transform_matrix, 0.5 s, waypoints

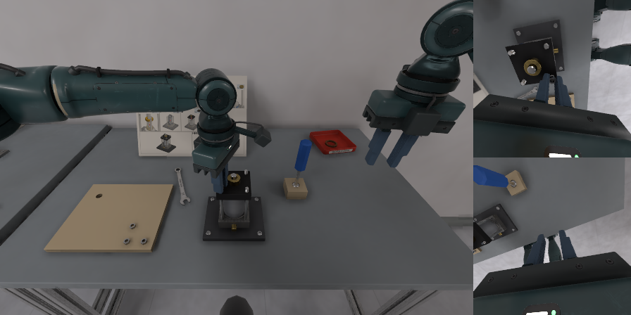R 419 -274 257, 0 0 -100, -17 -99 0, 28. L 441 36 167, 0 0 -100, -92 39 0, 12. Base. Head 0 38. Camera 115 0 496, 79 0 -61, 0 -100 0
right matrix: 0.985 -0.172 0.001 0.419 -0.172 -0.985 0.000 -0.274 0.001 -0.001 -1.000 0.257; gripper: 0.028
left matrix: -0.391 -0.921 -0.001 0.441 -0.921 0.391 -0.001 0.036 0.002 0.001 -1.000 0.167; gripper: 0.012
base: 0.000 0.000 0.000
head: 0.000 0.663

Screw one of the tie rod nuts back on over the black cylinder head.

right matrix: 0.985 -0.172 0.000 0.419 -0.172 -0.985 0.001 -0.274 0.000 -0.001 -1.000 0.256
left matrix: -0.422 -0.907 -0.003 0.440 -0.907 0.422 0.001 0.035 0.001 0.003 -1.000 0.160; gripper: 0.000
head: 0.002 0.661
